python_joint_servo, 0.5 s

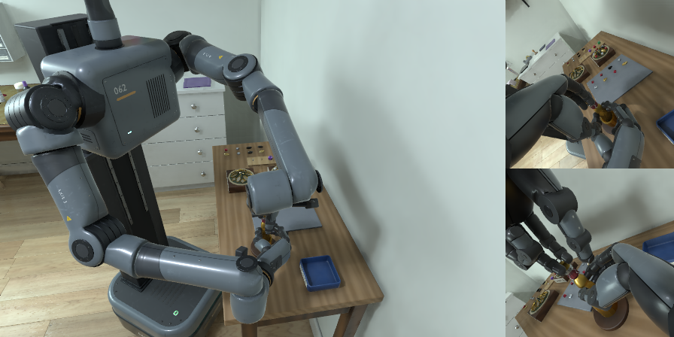R joints 22 17 -12 76 99 -82 -4, 499 -23 839, -66 71 -25, 73 68 0, 16, tips 19 30 123, 25 62 124, 6 63 124, -14 43 57. L joints 96 4 -102 39 -71 109 -8, 513 -53 908, 0 1 -100, 54 -84 -1, 37, tips 17 -26 124, 26 -78 126, 6 -82 130, -13 -40 66. Torso joints 643. Base. Camera 708 -513 1441, -37 72 -59, 89 45 0
right.servo_j([0.376, 0.300, -0.217, 1.335, 1.733, -1.437, -0.066])
right.gripper.move(0.016)
right.move_thumb(0.019, 0.030, 0.123)
right.move_index(0.025, 0.062, 0.124)
right.move_middle(0.006, 0.063, 0.124)
right.move_ring(-0.014, 0.043, 0.057)
left.servo_j([1.668, 0.064, -1.786, 0.680, -1.234, 1.911, -0.142])
left.gripper.move(0.037)
left.move_thumb(0.017, -0.026, 0.124)
left.move_index(0.026, -0.078, 0.126)
left.move_middle(0.006, -0.082, 0.130)
left.move_ring(-0.013, -0.040, 0.066)
torso.move(0.643)
base.move(0.000, 0.000, 0.000)

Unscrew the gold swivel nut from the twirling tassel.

right.servo_j([0.370, 0.298, -0.219, 1.340, 1.733, -1.435, -0.070])
right.gripper.move(0.001)
right.move_thumb(0.020, 0.060, 0.110)
right.move_index(0.024, 0.046, 0.118)
right.move_middle(0.006, 0.049, 0.118)
right.move_ring(-0.013, 0.043, 0.057)
left.servo_j([1.701, 0.092, -1.773, 0.717, -1.227, 1.943, -0.132])
left.gripper.move(0.025)
left.move_index(0.025, -0.068, 0.125)
left.move_middle(0.006, -0.069, 0.125)
left.move_ring(-0.014, -0.041, 0.066)
